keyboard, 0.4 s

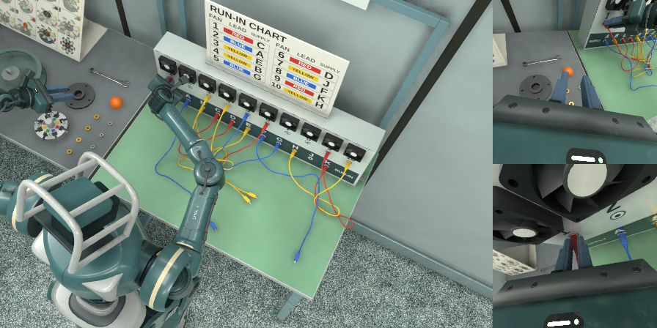R -208 1440 992, 2 61 79, 77 50 -40, 11. L -533 1383 899, 69 53 49, 58 0 -81, 24. Base. Camera 1593, 4 90 43, 100 -4 0

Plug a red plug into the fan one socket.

R> w1 z11
